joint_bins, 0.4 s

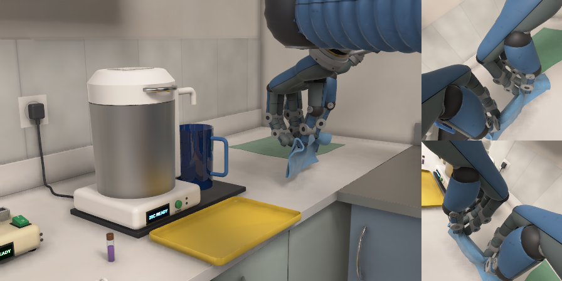R joints 136 11 -23 94 72 -43 -112, 725 -437 128, 2 4 -100, 83 56 3, 0, tips 26 61 198, 38 86 200, 7 84 199, -22 81 194. L joints 92 -16 88 64 -125 -76 77, 699 -329 132, 3 -3 -100, -99 15 -3, 0, tips 29 -62 199, 38 -87 201, 7 -82 199, -22 -80 193. Torso joints 306. Camera 145 712 371, 61 -76 -21, -78 -63 -1

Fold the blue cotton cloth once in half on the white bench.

111 125 133 107 131 128 138 0 128 128 128 128 128 128 128 128 128 128 128 128 123 126 126 107 128 143 111 0 128 128 128 128 128 128 128 128 128 128 128 128 128
